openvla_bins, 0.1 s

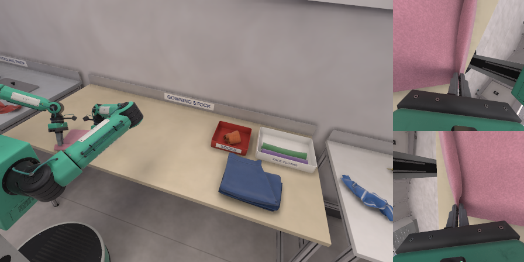R -589 85 1223, -18 98 10, -4 -11 99, 4. L -797 73 1215, 6 99 11, 3 11 -99, 5. Base. Camera 901, 7 -78 -62

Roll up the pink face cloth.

128 129 128 113 127 127 0 128 129 127 114 126 128 15 128 128 128
